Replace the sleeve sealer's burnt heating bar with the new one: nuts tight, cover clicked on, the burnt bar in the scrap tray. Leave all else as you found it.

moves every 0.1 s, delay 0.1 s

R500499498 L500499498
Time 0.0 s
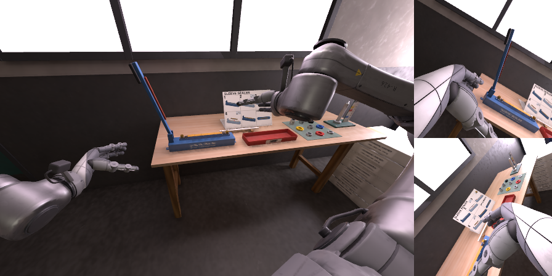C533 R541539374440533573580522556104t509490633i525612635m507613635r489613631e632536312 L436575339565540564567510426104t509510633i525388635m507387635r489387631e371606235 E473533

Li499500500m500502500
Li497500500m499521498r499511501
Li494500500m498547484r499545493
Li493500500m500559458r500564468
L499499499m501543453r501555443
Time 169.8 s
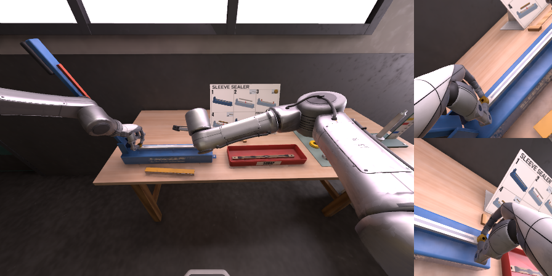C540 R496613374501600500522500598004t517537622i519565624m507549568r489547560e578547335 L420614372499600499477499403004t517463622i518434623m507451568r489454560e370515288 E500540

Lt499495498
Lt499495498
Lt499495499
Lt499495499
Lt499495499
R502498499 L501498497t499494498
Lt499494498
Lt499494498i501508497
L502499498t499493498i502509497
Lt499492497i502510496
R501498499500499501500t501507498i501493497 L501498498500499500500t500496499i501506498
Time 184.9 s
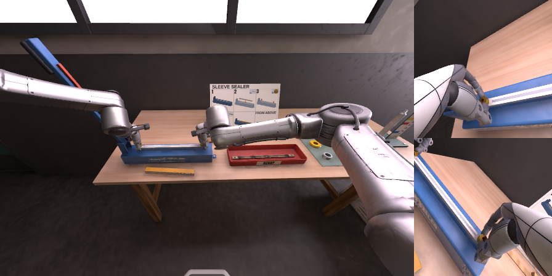C540 R496612374500600499476500597004t517537622i519565624m507549568r489547560e591555331 L420613371499600499522499403004t517463622i519434623m507451567r489453561e376512294 E500540

R501499499501536499500t501515494 L501498498500535499500e487503486
R501499499501528498500t501515494e472497507 L502498499500527499500
R502498499500520499500t501515494 L502498499501519499500
R502498499500511499500t501515494 L502498499501510498500
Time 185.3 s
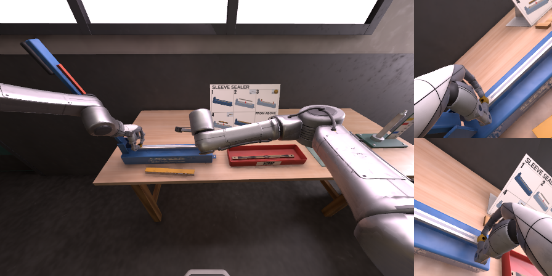C540 R496613374500600500515500599004t517537622i519565623m507549568r489547560e582556334 L420614371498600499483498401004t518462622i519434623m507451567r489453561e372513290 E500540

Rt501515494
Rt501515495 Lt502488496i502514494
Rt501515495 Lt501490497i501512495
Rt501515494 Lt502489496i502513494
Rt501515494 Lt502487495i502515493
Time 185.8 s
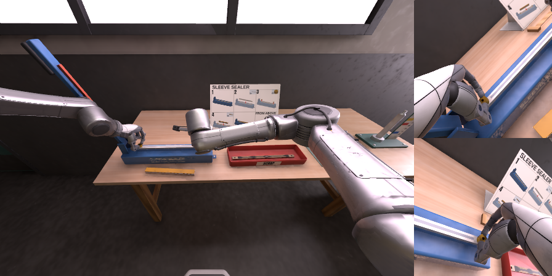C540 R496613374501600500521500598004t517537622i519565623m507549568r489547560e579556334 L420614371500600500477500403004t517463622i519434623m507451567r489453561e371514288 E500540

Rt501515494 Lt501491496i502511495r500500499
Rt501515494 Lt502490496
Rt501515494 Lt501494498i501508497
Rt501515494 Lt501494498i501507497
Rt501515494
Rt501515494
Rt500509497i501492496 L501498498500499501500t501497499i501504498
R502498500500498500500t500501500i500499500 L501498498500497501500t500499500i500501500
R502498500500493500500t500499500i500501500e506496499 L502499498500493500500t500501500i500499500
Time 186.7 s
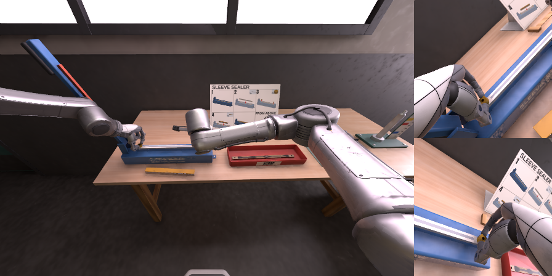C540 R496613374501600500521500598004t517536622i519565623m507549568r489547560e579556334 L420614371500600499479499402005t517464622i518433624m507451567r489453560e371514289 E500540

R502498499500486500500 L502499498500486500500
R502499499500477501500t500500499i500501499 L502499498500477500500t500501500
R502499499500467501500i500501500e529496492 L501498499500467501500t500501500i500499500
R501499499500457500500t500496500i500504500 L501498499500458501500t499504500i499497500
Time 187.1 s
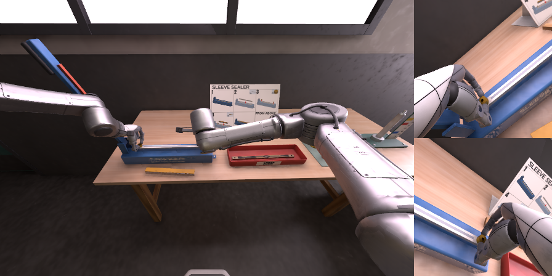C540 R496613374501600500495500600008t517534622i519567623m507549568r489547560e587553333 L420614371501600499505499400007t517465622i518431624m507451567r489453560e374512293 E500540

R501499499499449500500t499495500i499505500m500499505r500498505 L502499499500450501500i499496499e532498533
R501500499499447501500i499504500m500498508e527485492 L501499499500448501500t499504500i499497500m500500501r500501501
R501499500500451502500t500498500i499501500m500499509r500499506 L501499499499451502500i500500499m500501506r500502505
R501498500500455502500m500500507r500499506e502469498 L501499498499455502500i500501500m500502508r500503508
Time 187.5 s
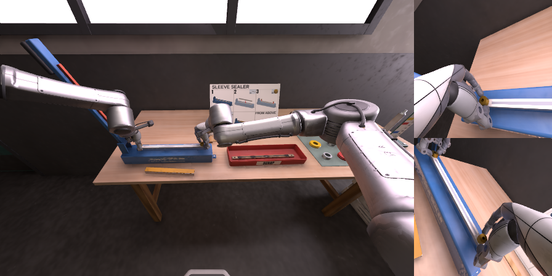C540 R496613375502600500429502571014t516530622i518572624m507547573r489545565e597547329 L419613371502600500569499428013t516469622i518428624m507451568r489454560e386511305 E500540

R501498499499458501500t500501500m500500505r500499505 L501500498499457501500m500502508r500502509
R500496500500460501500r500499504e488490504 L501499498499459501500m499500506
R498497499500461501500e487523507 L501499499499461501500m499500505r500500504
R499499499499457501500 L502499499499457501500
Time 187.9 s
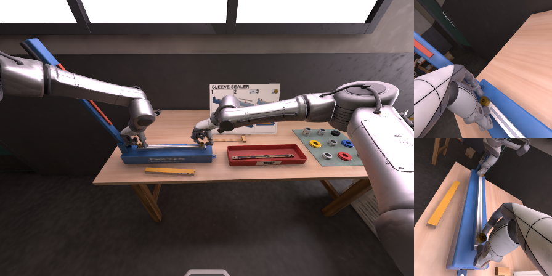C540 R496612376502600502401501517013t516530622i518571624m507547580r489544571e594542330 L420613371501600500598499483013t516470623i518429623m507453577r489457570e396515314 E500540

R500500498498451501500 L502499499499451500500m500500502
R498499497498447500500 L501500499500448500500
R497499497499447500500 L500500499500448500500
R498499496499452500500e441507510 L500500499499454500500e511523511
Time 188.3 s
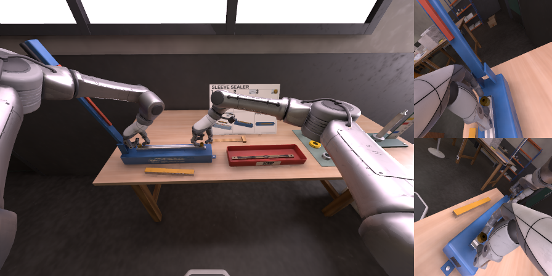C540 R495613376500600502410501456013t516530622i518572624m507547580r489544571e582552333 L420613371501600501590499544013t516470623i518428623m506453580r489457571e400522319 E500540

R499499496499461499500 L501499499499462499500
R500498497499471499500 L502499499500472500500
R500498497500480499500 L501499498500481500500
R501499498500489499500 L501499498500489500500
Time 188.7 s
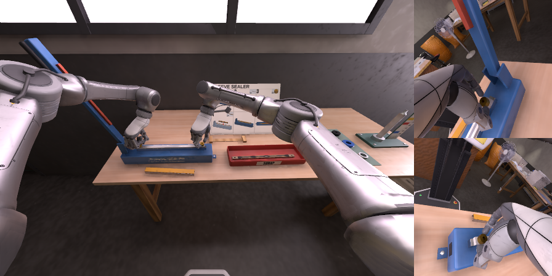C540 R495612375499600500452500412013t516530622i518572624m507547580r489544571e562554336 L420613371500600501548499588013t516470623i518428623m507453580r489457571e402530322 E500540

R501499498
hold
hold
hold
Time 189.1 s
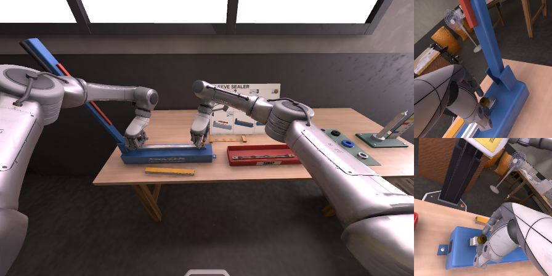C540 R495612375500600500458500409013t516530622i518572624m507547580r489544571e560554336 L420613370500600501542499591013t516470623i518428623m507453580r489457571e402530322 E500540

R501499498500499500500
hold
L500499499
hold
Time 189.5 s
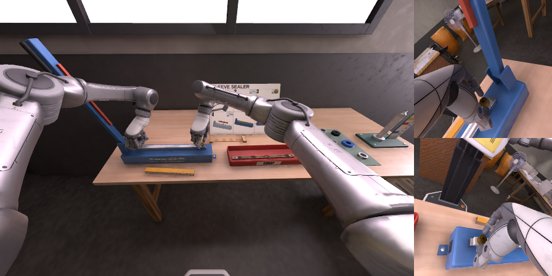C540 R495612375500600500459500409013t516530622i518572624m507547580r489544571e560554336 L420613371500600501542499591013t516470623i518428623m507453580r489457571e402530322 E500540

hold
hold
R501499499500501500500t500503500i500496500 Lt501496500i501503500
R501499499500502500500t501505500i501495500 L501499499500501500500t501494500i501505500
Ri501495500 L501499499500502500500
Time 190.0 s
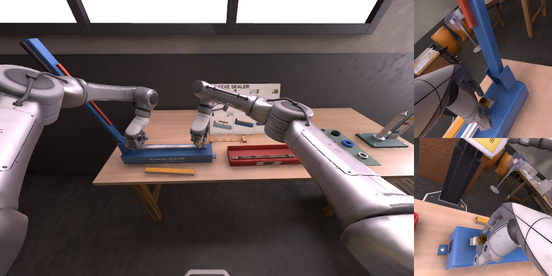C540 R495612375500600500458500409011t517531622i518570624m507547580r489544571e560554336 L420613371500600501543499590011t517468623i518430624m507453580r489457571e402530322 E500540

R501499498501502500500t501505500i501495500 L502499499500502500500t500499500i500505500
R502499498501503500500t501505500i500500499 L502499498500502500500i500505500
R502499498500503500500t500502499i500497498 L501498498500503500500i500502500
R501499499500503501500t500508497i501491496m500500498r500500498 L501498498500504500500t501492498i501504498m500500499r500500499
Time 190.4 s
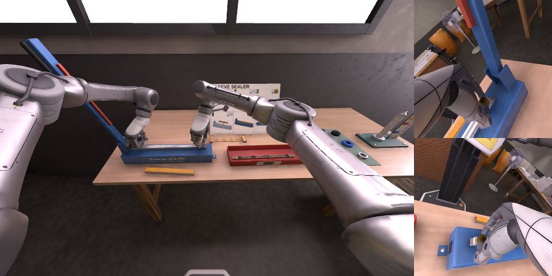C540 R495612375500600501454501411006t517536623i518568624m507547580r489544571e561554336 L420613371501600500546499589007t517467623i518434624m507453580r489457571e402530322 E500540

R501499499500505501500t501513495i503485494m500500496r500500497 L501499499500505500500t502486496i502510495m500500497r500500497
R501499498500511500500t501515495i503484493r500500497 L501499499500511500500t502482493i503514492m500500496
R502499498500519500500t501515495i503484493m500500497r500500497e519498499 L501499498501519500500t501483494i502514493r500500497
R502499499500528500500t501515495m500500497r500500497 L500498498501528500500t501483494i502515493m500500497r500500497
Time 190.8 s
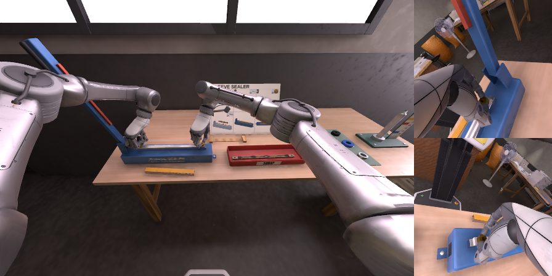C540 R495612375500600500440500420003t517537622i519566623m507547576r489544568e567553335 L420614371501600500561499579003t517464622i519435623m507453576r489457568e402528322 E500540

R502498499500536501500t501515494m500500497r500500497 L500498498500536500500t502484494m500500497r500500497
R503499499501545501500t501515494m500500497r500500497e549495491 L500498498500544501500t502484494m500500497r500500497
R503499499501550501500t501515494m500500497r500501497 L500498498501549501500t502484494m500500497r500499497
R502498499501548501500t501514495m500500497r500501497e537477490 L500498498501547500500t502484494m500500497r500499497
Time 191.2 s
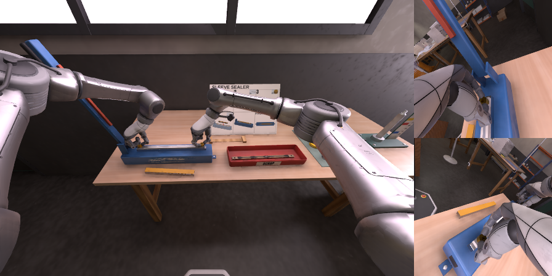C540 R495614375502600501404502471003t518537622i520566623m507547572r489544564e586551332 L420615371501600500596499528004t517464622i519435623m507453573r489456564e400521318 E500540

R502499499501544501500t501514495m500500497r500501497e525467491 L500498498500543500500t502483494m500500497r500499497
R502499499501541501500t501514495m500501497r500501498 L500498498500540500500t502484494m500500497r500499498e487489486
R502498498501538502500t501514495e512483494 L500498498500538500500t502484494m500499498r500499498
R501499497500536502500t501514495r499502499e514517496 L500498498501536500500t501484494m500499498r500499499
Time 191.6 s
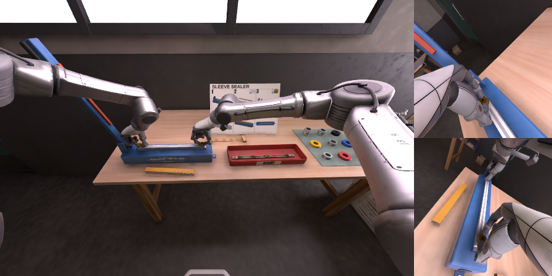C540 R496612375502600500405501532003t517537622i520566623m507548568r489545561e595537329 L420614371501600499595499467004t517464622i519435623m507453569r489455561e393514312 E500540

R501499497500537501500t501514494m500501499e513545498 L500498498501537500500t501484494m500498499r500499499
R501499498501544500500t502514495 L500498499500543500500t501484494
R501499498502551500500t502514495 L500498499500550499500t501484495e468497471
R501499498502552500500t502514495 L500498498501551499500t501484495
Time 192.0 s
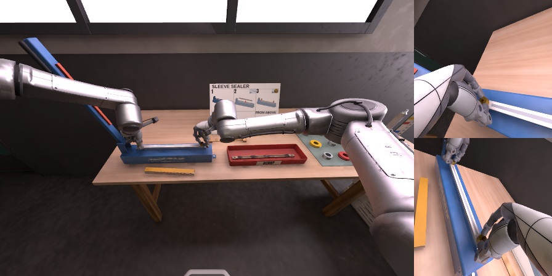C540 R496612374501600499435501576004t518537622i520566623m507549567r488547560e597549329 L419613371500600498564499423004t517464622i518435623m507451568r489454560e385511304 E500540

R500499499501549500500t502514495 L500498498501548499500t501484494
R500499499501542500500t502514495 L500499498500542499500t501485494e480504478
R501499499501536499500t502515494 L500499499500535499500t501485494
R501499499501528499500t502515494e473498507 L501499499501526498500t501486494i503516492
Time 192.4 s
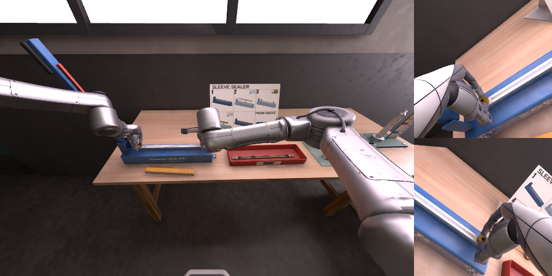C540 R496612374499600500497500600004t517537622i520565623m507549567r488547560e587556332 L420613371499600498501498400004t518463622i518434624m507451568r489454560e375512293 E500540

R501499499500520498500 L501499499501519498500t501486495
R501498499500511498500 L501498499500511499500t501485494
Lt500486495
Lt500485494
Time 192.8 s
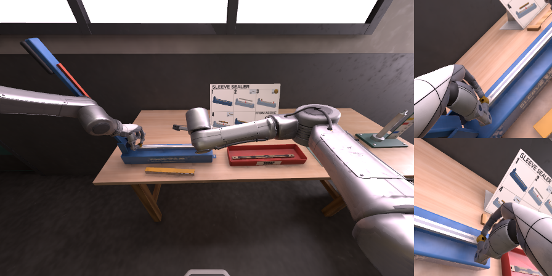C540 R496612374500600500522500598004t517537622i520565623m507549567r488547560e579556334 L420613371499600499477499403004t517463622i518434624m507451568r489454560e371513289 E500540

Lt500485494
Lt500485494
Lt500485494
R501499499500499501500t501508498i501492497 L501499498501499500500t500492497i502509496
R501499500500497501500t500501500i500499500 L501499499501497500500t500499500i500501500
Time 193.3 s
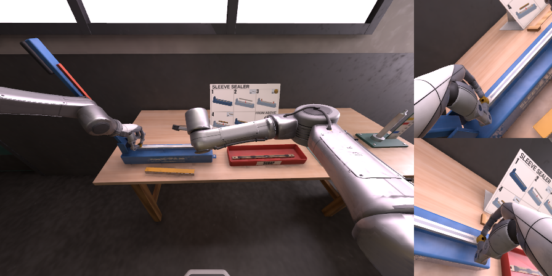C540 R496612374501600500522500598004t517537622i520565623m507549567r488547560e578556334 L420613371500600499477499403004t517463622i518434624m507451568r489454560e371514289 E500540

R501499500500493500500t500499500i500501500 L501499498500493500500t500501500i500499500e501503504
R502499499500486500500 L501499498499486500500
R501500499500477500500t500500499i500501499 L501499498499477500500t500501500
R502500499500467500500t500500499e527496493 L502499498500467501500t500501500i500500499
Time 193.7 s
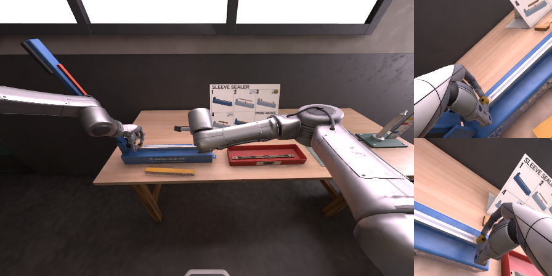C540 R496612374500600500510500599007t517534622i519567624m507549567r488547560e582556334 L420614371500600499489499401006t517464622i518432624m507451568r489454560e371514290 E500540

R502499499500458500500t500496500i500504500 L502498499500458501500t499505500i499496500
R502499500500450501500e532489490 L502498499500450501500i499496499m500501505r500502505
R501499499499448501500m500500501 L501498498500448501500m500501506r500503507
R501499499499451502500i499501500m500499506r500498505 L502499499500451502500i500499500m500500506r500503507
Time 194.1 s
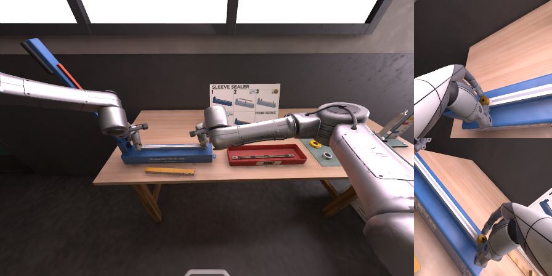C540 R496612375502600500444501583012t516531622i519571624m507549567r488547560e596550330 L419613371502600499555498417012t517469622i518428624m507452570r489455563e381513301 E500540

R501498500499455502500r500499505e503471498 L501500499499455502500t500501500i500501501m500500506r500501506
R501498500500458501500i499500500m500500506r500499506 L502500498499457501500m500501506r500500504
R500497501500461501500m500500506r501499506 L501499498499459501500i500501500
R500498499499461501500i499500500m500500506e483505507 L501499498499461501500m500500502r500500502
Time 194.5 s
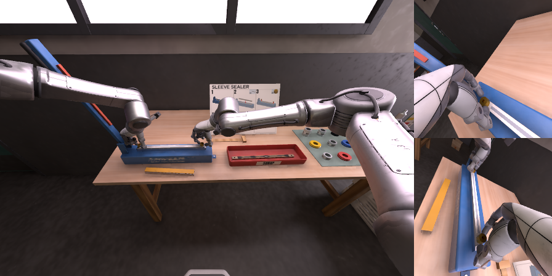C540 R496613375502600501405501531013t516530622i518571624m507548574r488546566e595540330 L419614371502600500595499469013t516470622i518428624m507453578r489457570e392516312 E500540

R499498499499457501500m499499505r501498504 L502499499499457500500m500500501r500500501
R498499498499451500500r500499502 L502500499499451500500m500500501e525516520
R499499497499447500500 L502500499499449500500
R499499497499447500500e444518512 L502499500499449500500
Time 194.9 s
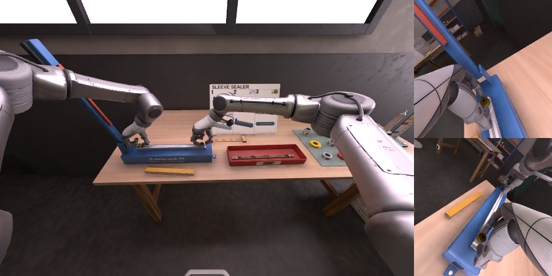C540 R495612376500600502406501465012t516530622i518571624m506547580r489544571e583550333 L420613371501600501594499535013t516470622i518429624m507453580r489457571e400522319 E500540

R498499496499452499500 L501499499500453500500
R498498496499461499500 L500499499500462500500
R500498496499471499500 L501499498500472499500
R502499497499481499500 L501499498500481499500
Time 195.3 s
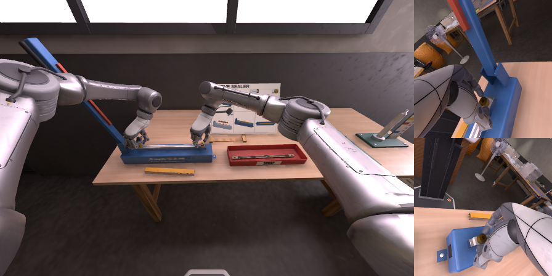C540 R495612376499600501442500419013t516530622i518571624m506547580r489544571e568552335 L420613371500600501559499581013t516470622i518429624m507453580r489457571e402528322 E500540

R502499498499489499500 L501499499500489500500
R501499498500495499500
hold
L501499498
